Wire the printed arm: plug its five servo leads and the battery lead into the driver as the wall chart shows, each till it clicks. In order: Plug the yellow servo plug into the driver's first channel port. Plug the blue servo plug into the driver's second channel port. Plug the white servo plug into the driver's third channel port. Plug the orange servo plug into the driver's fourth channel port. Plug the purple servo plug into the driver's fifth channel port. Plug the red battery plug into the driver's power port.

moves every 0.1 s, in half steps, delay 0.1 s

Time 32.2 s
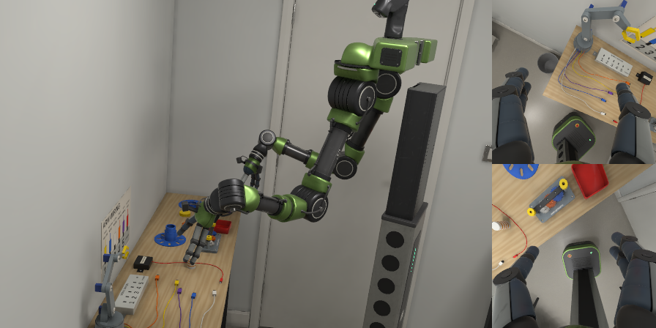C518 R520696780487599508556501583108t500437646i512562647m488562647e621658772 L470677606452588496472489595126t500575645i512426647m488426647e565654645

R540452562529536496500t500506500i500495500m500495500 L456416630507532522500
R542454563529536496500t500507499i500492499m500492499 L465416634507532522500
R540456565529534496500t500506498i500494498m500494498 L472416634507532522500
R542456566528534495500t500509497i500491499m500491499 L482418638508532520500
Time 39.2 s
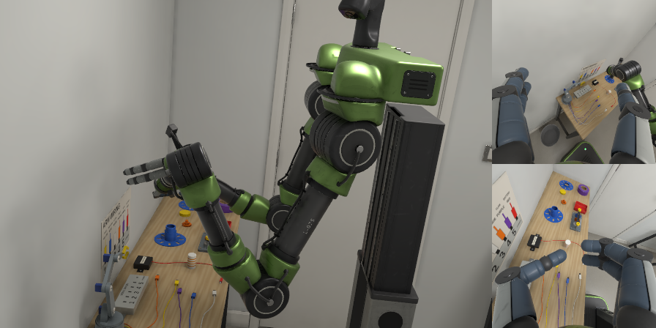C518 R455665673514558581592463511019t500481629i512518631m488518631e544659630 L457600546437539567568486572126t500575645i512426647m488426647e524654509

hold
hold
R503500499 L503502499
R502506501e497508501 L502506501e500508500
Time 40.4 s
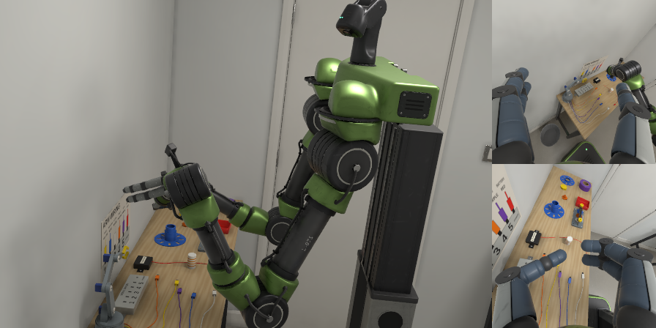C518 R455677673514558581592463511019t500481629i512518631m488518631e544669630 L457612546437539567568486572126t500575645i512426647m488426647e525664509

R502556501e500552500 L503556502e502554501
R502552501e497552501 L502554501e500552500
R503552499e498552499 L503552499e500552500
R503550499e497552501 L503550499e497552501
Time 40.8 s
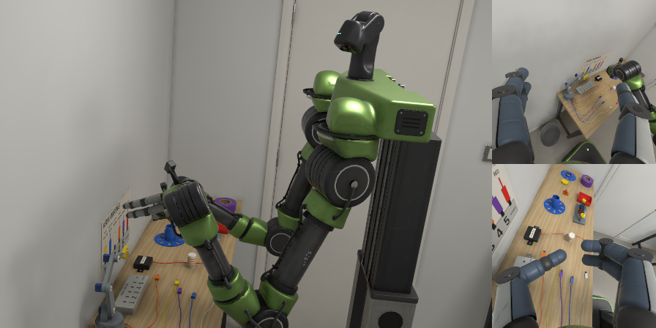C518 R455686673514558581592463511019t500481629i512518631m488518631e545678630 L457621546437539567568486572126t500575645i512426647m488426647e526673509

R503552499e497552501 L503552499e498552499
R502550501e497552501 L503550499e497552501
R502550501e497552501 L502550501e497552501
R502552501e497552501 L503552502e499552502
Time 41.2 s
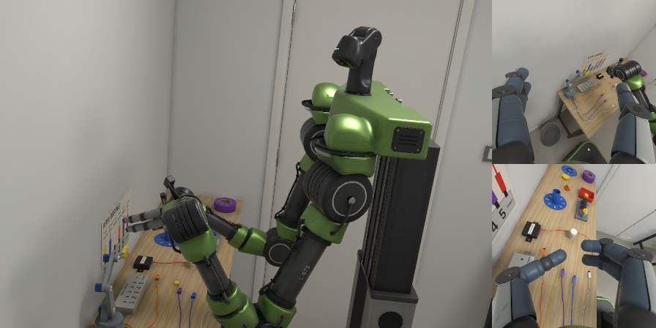C518 R455696673514558581592463511019t500481629i512518631m488518631e545687630 L457631546437539567568486572126t500575645i512426647m488426647e526682509

R503552499e497552501 L503552502e497552501
R503550499e497554501 L503550499e497552501
R503552499e498554499 L503552499e498554499
R502552501e497554501 L503552499e498554499
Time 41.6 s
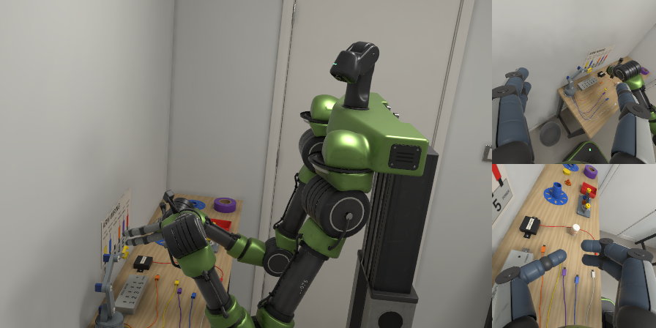C518 R455705673514558581592463511019t500481629i512518631m488518631e545696630 L457639546437539567568486572126t500575645i512426647m488426647e526691509

R502556501e497554501 L503554499e500554500
R502554501e497554501 L502552501e500554500
R502550501e497552501 L502550501e497552501
R503552499e498552499 L502552501e500552500
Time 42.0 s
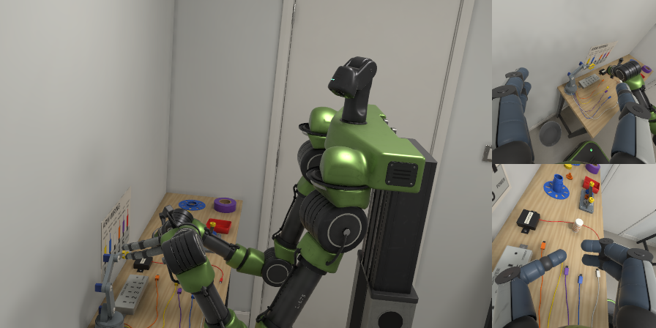C518 R455714673514558581592463511019t500481629i512518631m488518631e545705630 L457649546437539567568486572126t500575645i512426647m488426647e526700509

R503550499e497552501 L503550499e500552500
R503552499e498552499 L504552501e500552500
R502548501e497552501 L504550501e497552501
R502550501e497552501 L503550499e497552501
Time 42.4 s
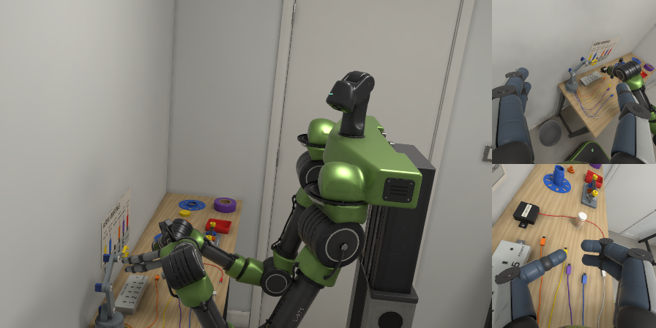C518 R455723673514558581592463511019t500481629i512518631m488518631e545713630 L457657546437539567568486572126t500575645i512426647m488426647e526709509

R502550501e497552501 L502550501e497552501
R502552501e497552501 L502552501e498552499
R503552499e498554499 L502552501e500554500
R503554499e498554499 L503554499e500554500
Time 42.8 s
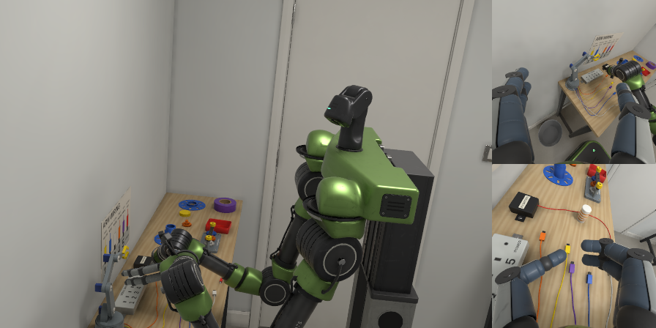C518 R455731673514558581592463511019t500481629i512518631m488518631e545722630 L457666546437539567568486572126t500575645i512426647m488426647e526718509

R503552499e498554499 L503552499e500554500
R502552501e497554501 L503552499e500554500
R502550501e497554501 L502550501e497552501
R502546501e496552499 L502546501e494550498
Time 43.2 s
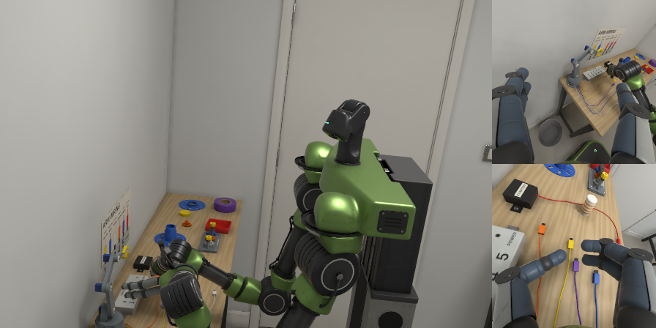C518 R455740673514557581592463511019t500481629i512518631m488518631e545731630 L457675546437539567568486572126t500575645i512426647m488426647e526727509

R502540501e493552500 L502538501e488548496
R502530501e494540501 L503530499e490538498
R503520499e496528499 L503520499e494526498
R503510499
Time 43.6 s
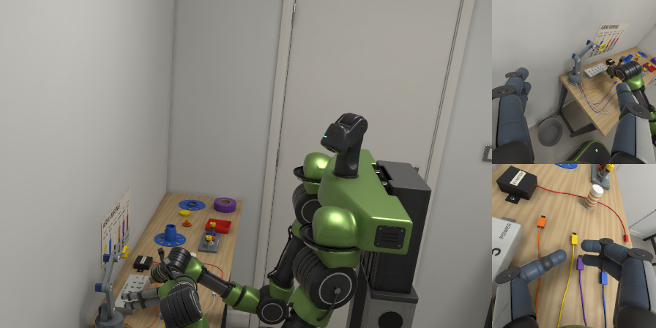C518 R455747673514558581592463511019t500481629i512518631m488518631e544740630 L457682546437539567568486572126t500575645i512426647m488426647e524735509

hold
hold
hold
R504510515
R510522531500498500500
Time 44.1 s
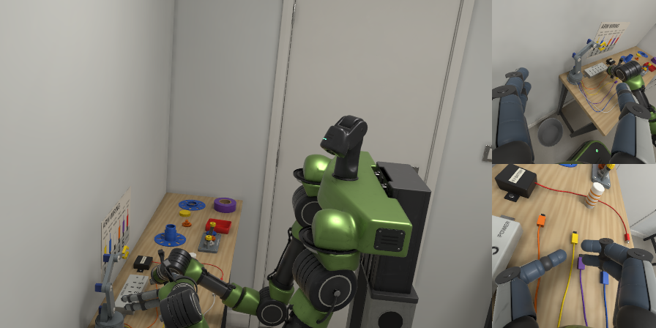C518 R456748673514558581592463511019t500481629i512518631m488518631e544741630 L457682546437539567568486572126t500575645i512426647m488426647e524736509

R516532547
R517538556
R517542553500498500500
R514540546
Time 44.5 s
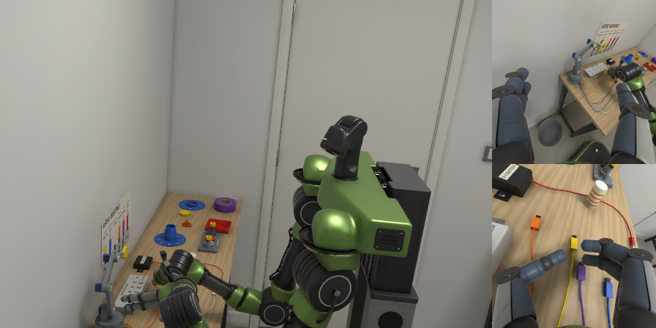C518 R457752679513558581592462512019t500481629i512518631m488518631e547742631 L457683546437539567568486572126t500575645i512426647m488426647e524736509

R510536531
R506528519
R504518508t500503499i500497499m500497499
R503512502t500502500i500498500m500498500
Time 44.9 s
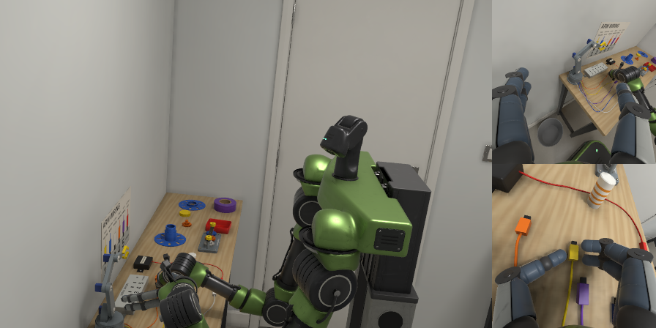C518 R459758685513557581592462512019t500481629i512518631m488518631e550743632 L457683546437539567568486572126t500575645i512426647m488426647e524736509

Rt500504498i500496498m500496498
R502508501t500508496i500493497m500493497
R502510501t500499502i500500501m500500501
R502510501
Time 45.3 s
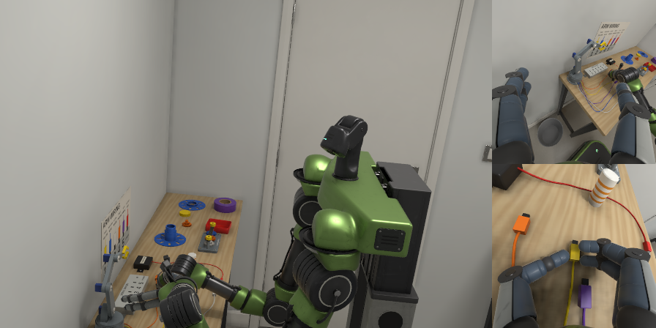C518 R459760686513558581592463512010t500487627i512514629m488514629e551743632 L457683546437539567568486572126t500575645i512426647m488426647e524736509

Rt500494504
Rt500496503i500495500
Ri500495500m500501501
Ri500495500
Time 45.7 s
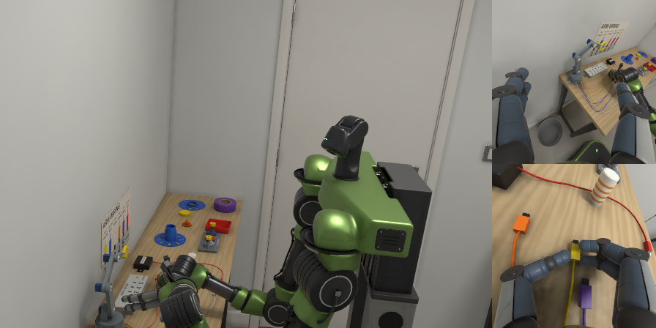C518 R459760686512557581592463512010t500487627i512514631m488514630e551743632 L457683546437539567568486572126t500575645i512426647m488426647e524736509

Ri500495500
Ri500495500
Rt500497502i500497500
Rt500504499i500496497m500495499
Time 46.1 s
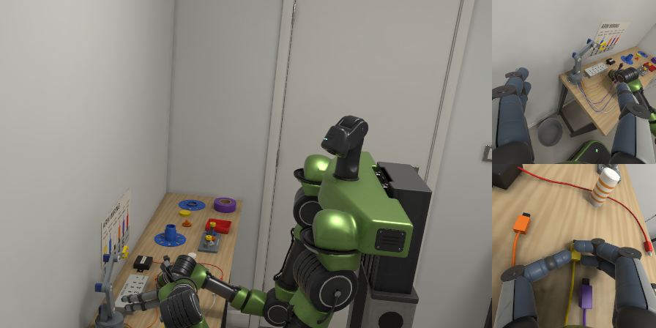C518 R459760686512557581592463512006t500488627i512507631m488515630e551743632 L457683546437539567568486572126t500575645i512426647m488426647e524736509

Rt500511493i500492493m500490495
R504504501t500515489i500488491m500485492
R504484501497500501500t500512491i500491494
R501458498493500500500t500512493i500493497m500483493
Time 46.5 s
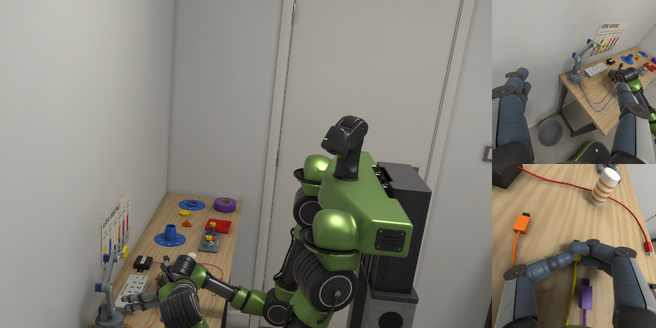C518 R459760686513557581592463512000t500492625i512500626m488515629e551743632 L457683546437539567568486572126t500575645i512426647m488426647e524736509

R494422488474500502500t500511494i500496498m500484493
R483404476453500501500t500508496i500498499m500486494 L504498501
R469412457431500501500t500510494i500497498m500485492
R458436444420500500500t500512492i500495497m500483491
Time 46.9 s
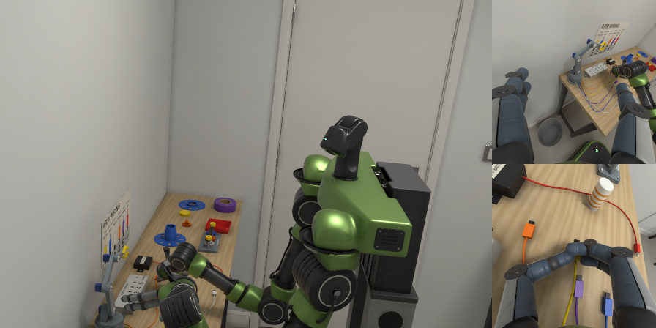C518 R458751684512567573592465517000t500492626i512499626m488515630e545742633 L457683546437539567568486572126t500575645i512426647m488426647e524736509

R451460434415500499500i500494496m500483490
R447478429413500498500t500513491m500482490
R446486426412502500500t500513492i500494496
R446490426412502500500
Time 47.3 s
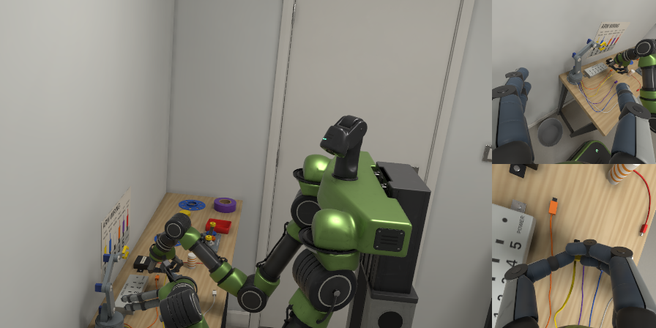C518 R450743673512593535592476531000t500492626i512498626m488515630e528735640 L457683546437539567568486572126t500575645i512426647m488426647e524736509

R446494426411502502500
R446496426410500500500
R445498425410500500500
R443498424412502500500
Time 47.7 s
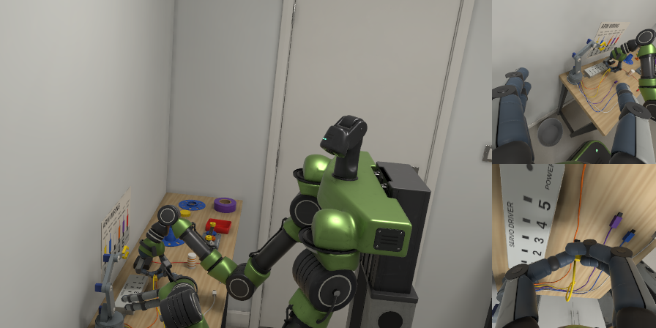C518 R440743659513598487592493538000t500493626i512498626m488515630e520730647 L457683546437539567568486572126t500575645i512426647m488426647e524736509

R435506418424502501500i500494496m500481489
R429514417438502501500
R433522429460502501500
R445526450
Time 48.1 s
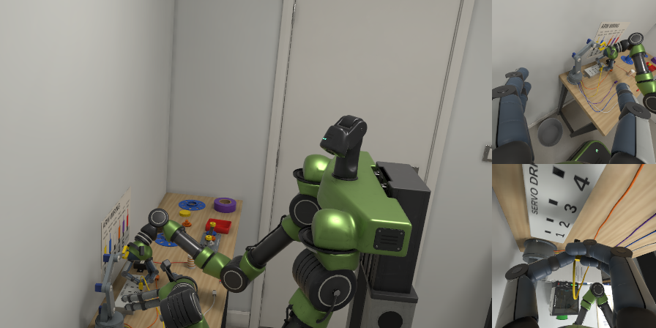C518 R430743645513583446592510538000t500493626i512498626m488515630e515725651 L457683546437539567568486572126t500575645i512426647m488426647e524736509

R465520470
hold
Rt500511494i500495497
Rt500508497i500497499m500484492
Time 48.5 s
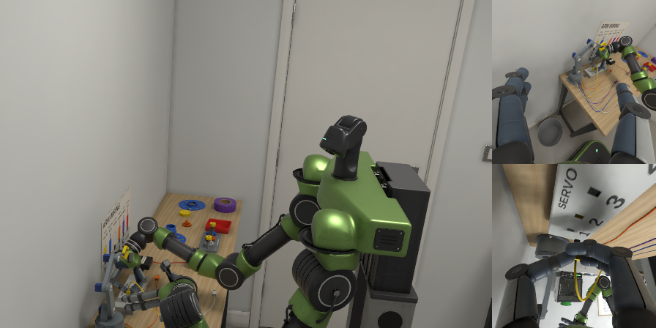C518 R422747639513578439592513536000t500493626i512498626m488515630e511723650 L457683546437539567568486572126t500575645i512426647m488426647e524736509

Rt500504499i500500501m500487493
Rt500503499m500488493
hold
Rt500505498
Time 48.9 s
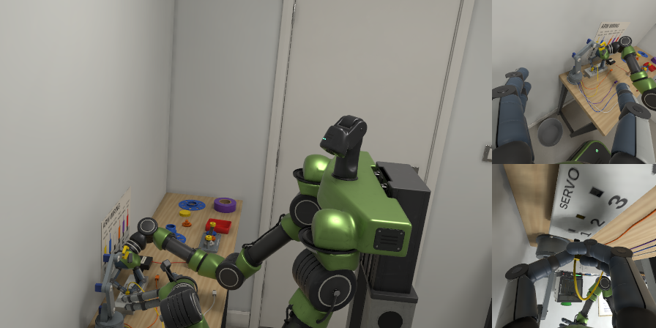C518 R422747638513578439592513536000t500491628i512499628m488514631e511723650 L457683546437539567568486572126t500575645i512426647m488426647e524736509

hold
hold
hold
hold
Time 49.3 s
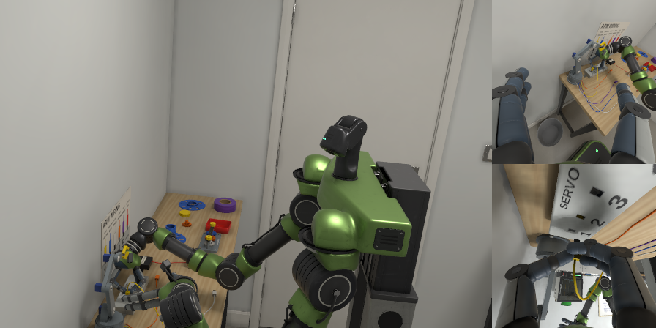C518 R422747638512578439592513536000t500491628i512499628m488514631e511723650 L457683546437539567568486572126t500575645i512426647m488426647e524736509

hold
R492498504501500503500
R483500510501498503500
R483502510501498503500
R491506506
R499508502
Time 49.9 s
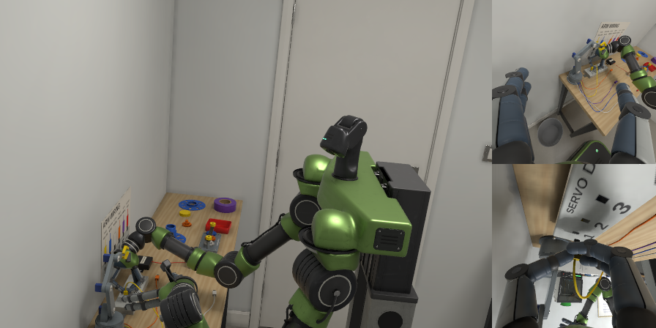C518 R420747639512578439592514536000t500491628i512499628m488514631e509722651 L457683546437539567568486572126t500575645i512426647m488426647e524736509

R502506501
R503508499
R503508499
R503508499
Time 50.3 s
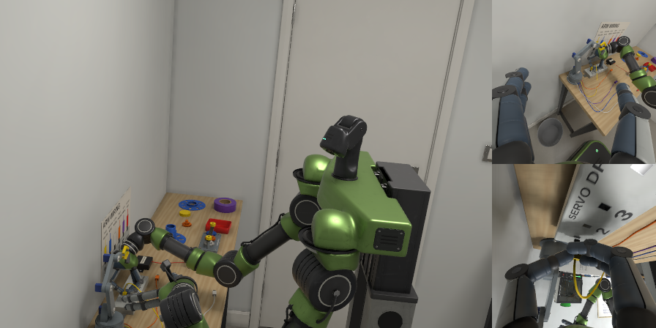C518 R419748640512578439592515537000t500491628i512499628m488514631e509721651 L457683546437539567568486572126t500575645i512426647m488426647e524736509

R503508499
R503508499
R503510499
R501512498t500506497i500499499m500488493
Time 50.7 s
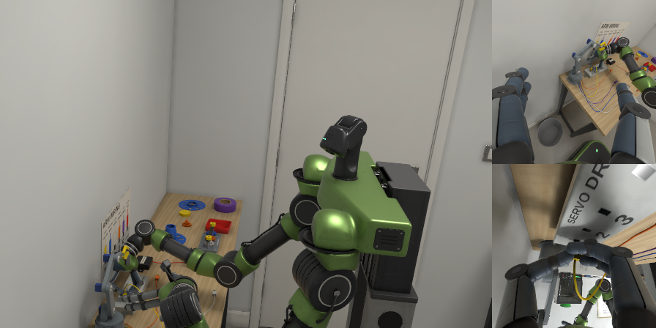C518 R420750640512578439592515537000t500491628i512499628m488514631e509722651 L457683546437539567568486572126t500575645i512426647m488426647e524736509

R501514498t500508496i500497498m500486492
R501514498t500509494i500496497m500485491
R502516497t500511493i500495496m500483490
R502518497t500512492i500494495m500482489
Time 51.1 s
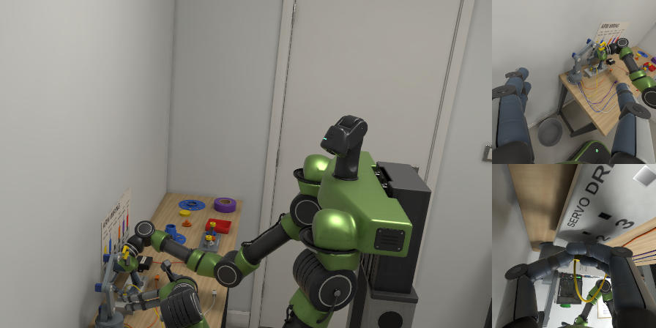C518 R420751640512578439592515537000t500492627i512499627m488514631e509722651 L457683546437539567568486572126t500575645i512426647m488426647e524736509

R502516497t500514491i500493495m500481488
hold
Rm500480487
R504514498500500500500m500480488
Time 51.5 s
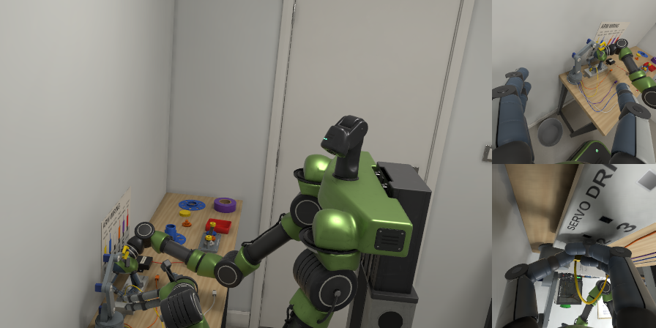C518 R419752640512578439592515537000t500492627i512497626m488515630e509722651 L457682546437539567568486572126t500575645i512426647m488426647e524736509

hold
hold
hold
R504504498
R504498498t500510494i500495497m500484491
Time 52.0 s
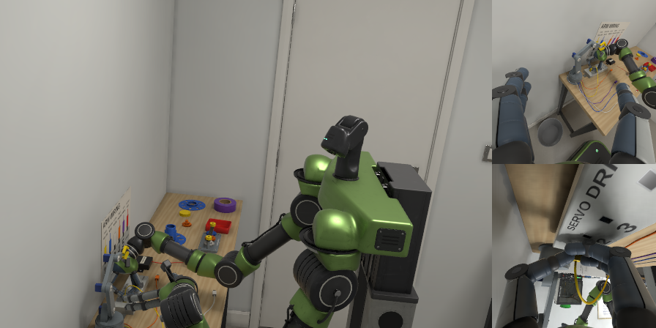C518 R419752640511578439592515536000t500492627i512497626m488515630e510722651 L457683546437539567568486572126t500575645i512426647m488426647e524736509

R504496498t500504498i500498499m500494497
Rt500499500i500501500m500501500
Rt500498500i500502500m500502500
Rt500497500i500503500m500503500
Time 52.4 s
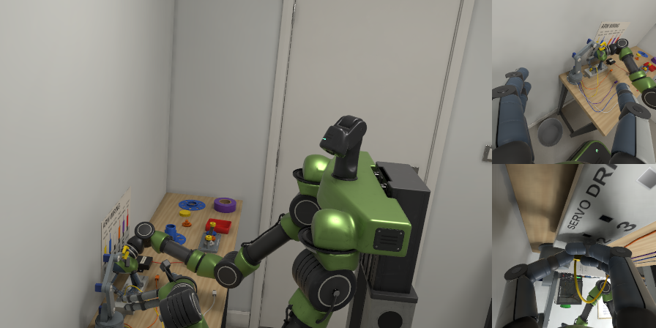C518 R419752640512578439592515537000t500491627i512498627m488516631e510722651 L457683546437539567568486572126t500575645i512426647m488426647e524736509

Rt500496500i500504500m500504500
Rt500491501i500515502m500507500
Rt500489502i500516503m500503500
Rt500495502i500514503m500499500
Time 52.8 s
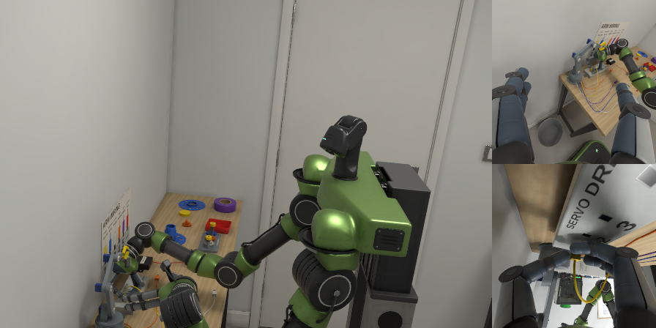C518 R420752639512578439592515537013t500484628i512507628m488521631e510722650 L457683546437539567568486572126t500575645i512426647m488426647e524736509

Rm500496500
R502496501m500497500
R503482509
R511464520503500499500
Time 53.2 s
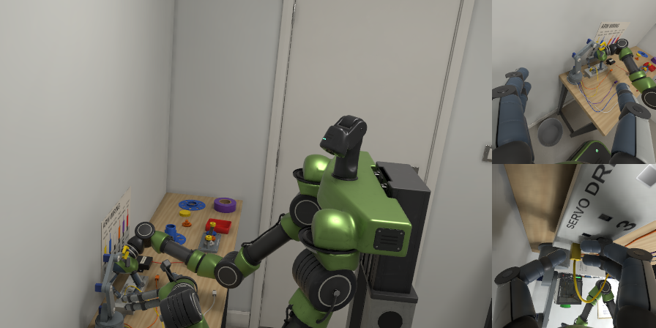C518 R420752640512578439592515537020t500481629i512517630m488518631e510722650 L457683546437539567568486572126t500575645i512426647m488426647e524736509

R533442530517502500500
R559432534533502498500
R581438527554504496500
R592454518569504495500
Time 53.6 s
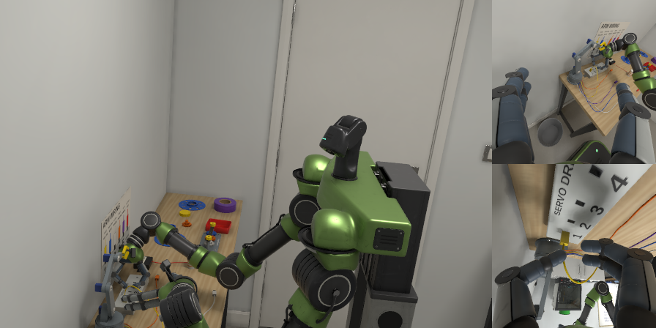C518 R425743645511585448592510537020t500481629i512517630m488518631e512723651 L457683546437539567568486572126t500575645i512426647m488426647e524736509

R596466508581504493500
R598474507583504492500
R599478505586506492500
R599484505586506492500
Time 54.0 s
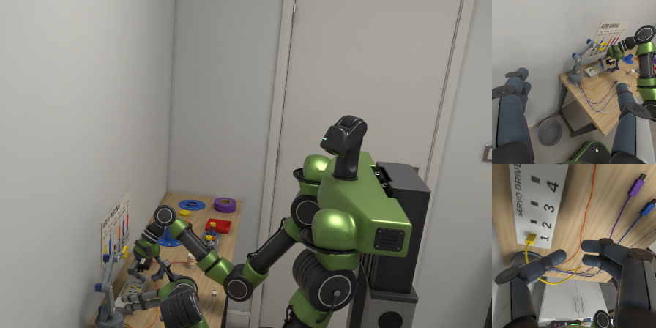C518 R441738648513599490593491535020t500481629i512517630m488518631e518729643 L457683546437539567568486572126t500575645i512426647m488426647e524736509

R600488506586506492500
R600494506586506492500
R599502508586506492500
R598512510586506492500
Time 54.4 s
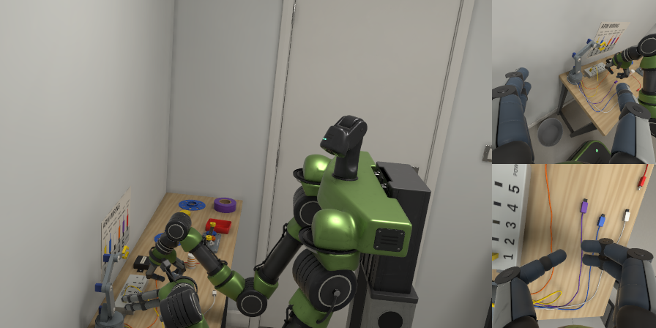C518 R457736650517592536594474522020t500481629i512517630m488518631e528736632 L457683546437539567568486572126t500575645i512426647m488426647e524736509

R590538511583504492500
R577562515578504493500
R553576515557502496500
R530576513534500497500
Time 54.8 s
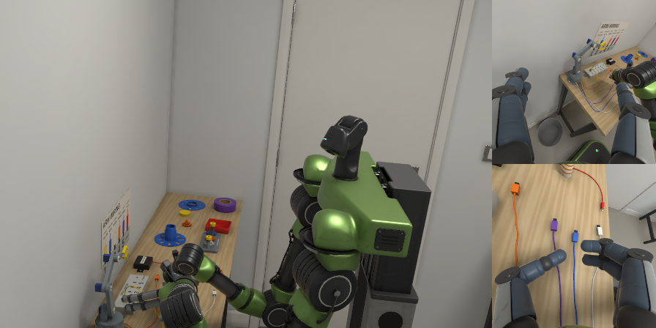C518 R471743653522565573593464505020t500481629i512517630m488518631e547742626 L457683546437539567568486572126t500575645i512426647m488426647e524736509

R513554509
hold
hold
hold
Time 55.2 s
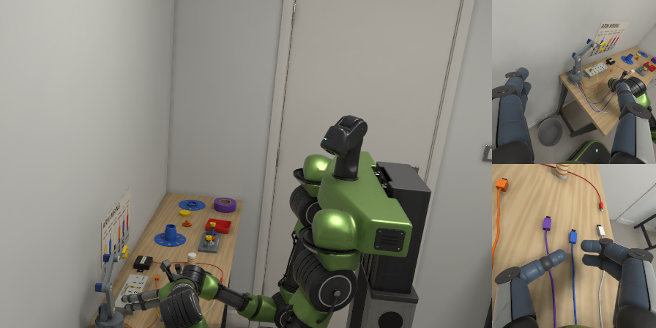C518 R474751655522557579593462501020t500481629i512517630m488518631e556744627 L457683546437539567568486572126t500575645i512426647m488426647e524736509

hold
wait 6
R505508521
R510518541
R516528557
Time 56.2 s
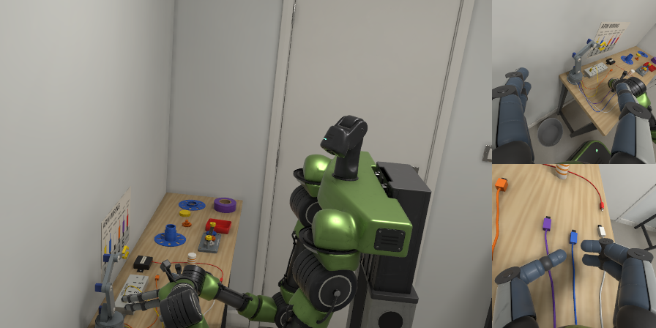C518 R474752656522558579593463501020t500481629i512517630m488518631e557744627 L457683546437539567568486572126t500575645i512426647m488426647e524736509

R517532560
R514532546
R510530531
R507522515t500504498i500498499m500497498
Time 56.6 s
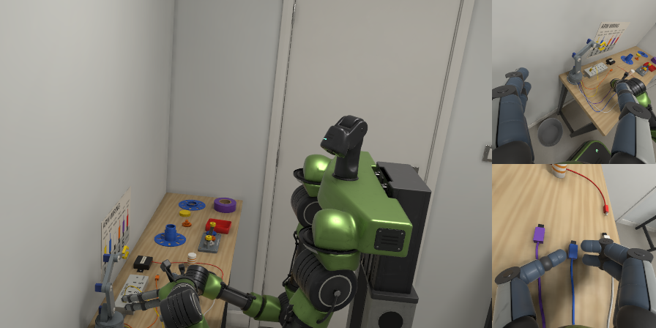C518 R476757665522558579593462501020t500481629i512517630m488518631e562744629 L457683546437539567568486572126t500575645i512426647m488426647e524736509

Rt500502500i500498500m500497500
R503506502t500505498i500496499m500496499
R502504501t500500501i500499501m500499501
R502506501t500504498i500497499m500497499
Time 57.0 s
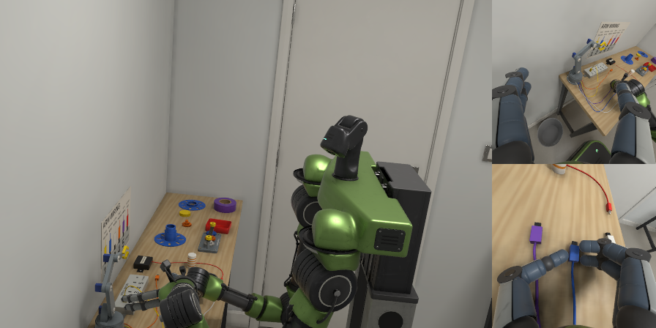C518 R477759666522558579593463501013t500485628i512515630m488515630e563744629 L457683546437539567568486572126t500575645i512426647m488426647e524736509

Rt500498502i500501501m500501501
hold
Rt500496503
Rt500503502i500496500m500495500
